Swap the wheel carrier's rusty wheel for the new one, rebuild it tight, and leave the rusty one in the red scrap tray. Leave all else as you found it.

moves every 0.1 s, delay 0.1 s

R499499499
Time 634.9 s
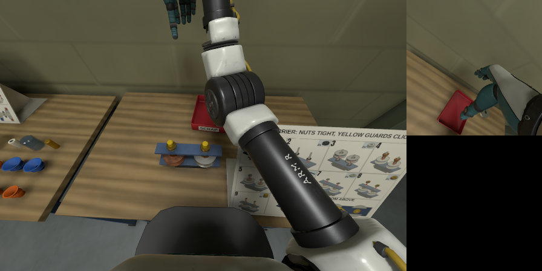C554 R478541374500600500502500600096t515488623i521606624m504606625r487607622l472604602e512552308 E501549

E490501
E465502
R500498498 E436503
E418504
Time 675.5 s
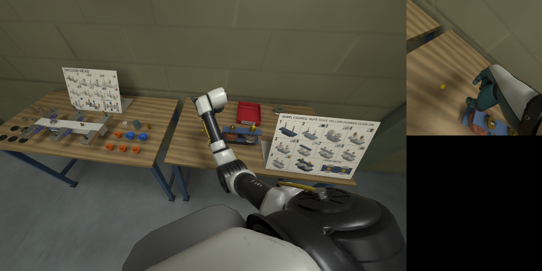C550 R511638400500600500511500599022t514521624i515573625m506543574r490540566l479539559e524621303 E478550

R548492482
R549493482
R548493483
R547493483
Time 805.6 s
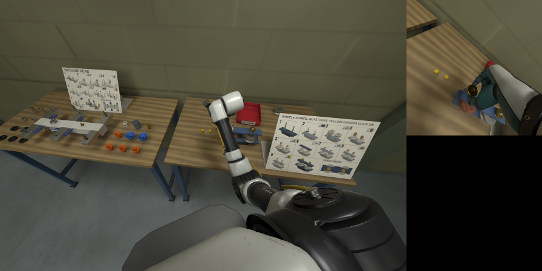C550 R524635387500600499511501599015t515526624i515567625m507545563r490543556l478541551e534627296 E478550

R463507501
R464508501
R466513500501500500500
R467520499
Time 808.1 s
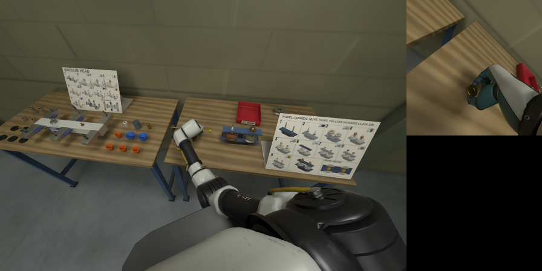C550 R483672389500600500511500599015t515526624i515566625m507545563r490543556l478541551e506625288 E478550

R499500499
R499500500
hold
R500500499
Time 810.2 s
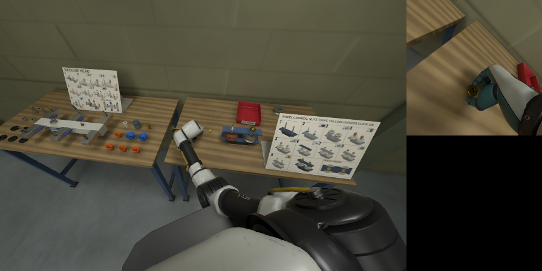C550 R483674389500600500511500599018t514524624i515569626m507545563r490543556l478542551e506625288 E478550

Rt500494500i500507500m500498507r500499504l501498506
Ri500505500m500498508r500498507l500499504
Rt501500500i500501500m500500506r500499504
Ri500499500r500501503l500500502
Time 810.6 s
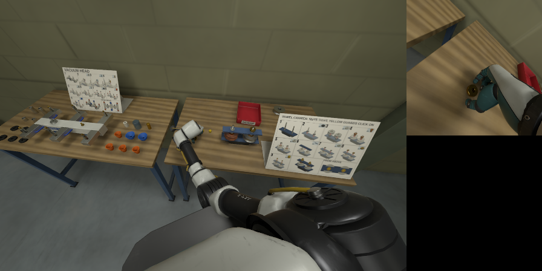C550 R483674389500600500511500599029t514516624i515578626m507543571r490541562l478540556e506625288 E478550

Rm500500502r500500502
R500498498
Rl501500501
Rr500499501
Rr500499501l500500501
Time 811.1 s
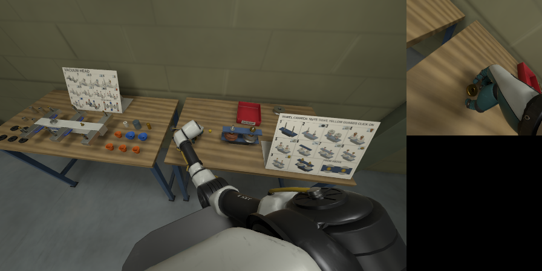C550 R483674388500600500511500599029t515517624i515577626m507543574r490541564l478540558e506625288 E478550

Rr500500501
Rr500500501l500499501
hold
R499494499
R499488499
R499483499
R500483499
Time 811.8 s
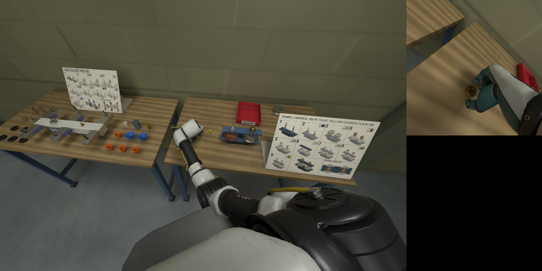C550 R483671388500600500511500599029t515517624i515577626m507543574r490540566l479539559e506625288 E478550

R502477500500501501500
R506470501500502500500
R508465501500503500500
R510465500500504500500
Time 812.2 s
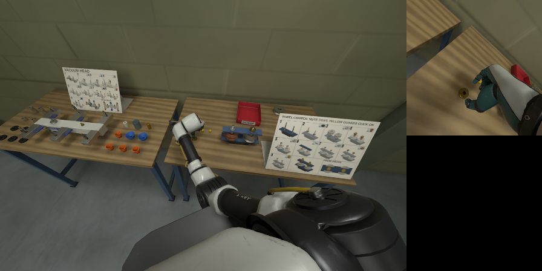C550 R484663389500600500512500599029t515517624i515577626m507543574r490540566l479539559e506625289 E478550

R516467500500506500500
R525471499500508500500
R531474499499509500500
R534475499499509499500
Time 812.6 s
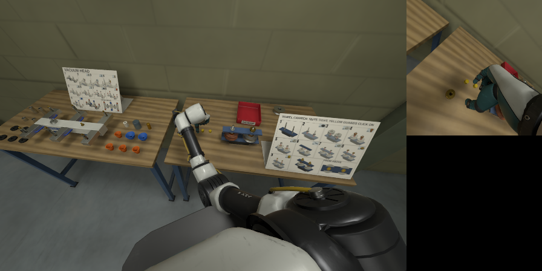C550 R491650389499600500520500598029t515517624i515577626m507543574r490540566l479539559e507624291 E478550

R533474500500509499500
R532475500500510500500
R532480498500512500500
R534487496500514499500
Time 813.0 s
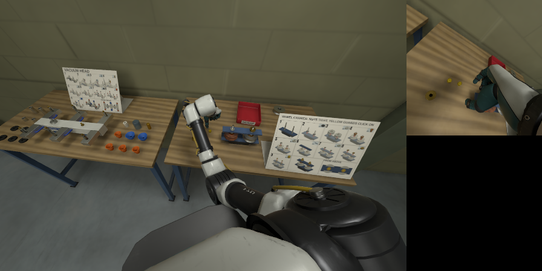C550 R506639390499600500535500594029t515517624i515577626m507543574r490540566l479539559e513624295 E478550

R536492495500516499500
R537494496500516500500
R537495496500516500500
R537495496500517500500
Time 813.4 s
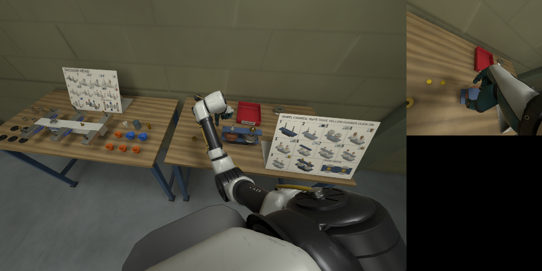C550 R520637389499600500553500585029t515517624i515577626m507543574r490540566l479539559e521625298 E478550

R537494496500517499500
R536493496500516499500
R534494495500515500500
R531498495500515500500
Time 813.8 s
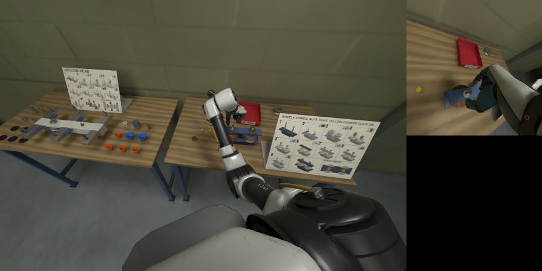C550 R535635387500600500571500570029t515517624i515577626m507543574r490540566l479539559e531625300 E478550

R529500494500515500500
R528500493499514499500
R527500493499514499500
R527501494500514500500
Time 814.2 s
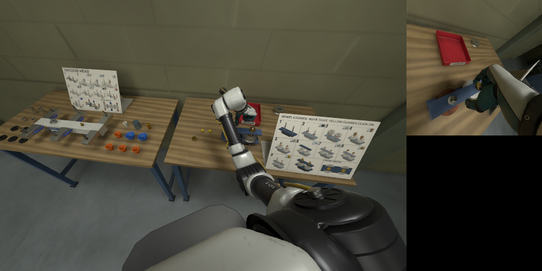C550 R548635386500600500585500553029t515517624i515577626m507543574r490540566l479539559e540624302 E478550

R527500495500515500500
R528498495500515500500
R521499496500511500500
R513503496500507499500
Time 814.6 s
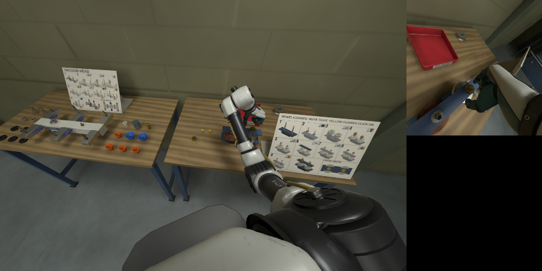C550 R561636384499600500595501532029t515517624i515577626m507543574r490540566l479539559e548622303 E478550

R508504497500505499500
R506504497500505500500
R505503498500504500500
hold
